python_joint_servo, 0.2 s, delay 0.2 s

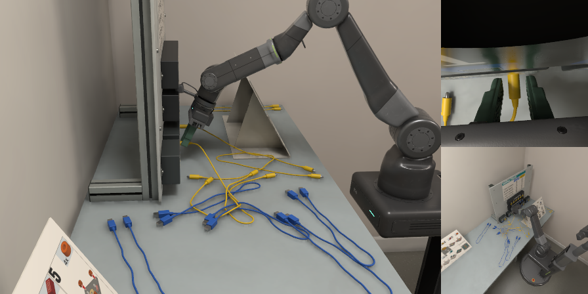R joints 12 47 71 9 38 -19, 702 -184 76, 43 1 -90, 1 -100 -1, 27. Torso joints 437. Base. Camera 713 1087 613, -9 -91 -40, -100 9 2
arm.servo_j([0.216, 0.818, 1.232, 0.164, 0.659, -0.328])
arm.gripper.move(0.027)
torso.move(0.437)
base.move(0.000, 0.000, 0.000)

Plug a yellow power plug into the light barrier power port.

arm.servo_j([0.217, 0.791, 1.245, 0.163, 0.671, -0.327])
arm.gripper.move(0.026)
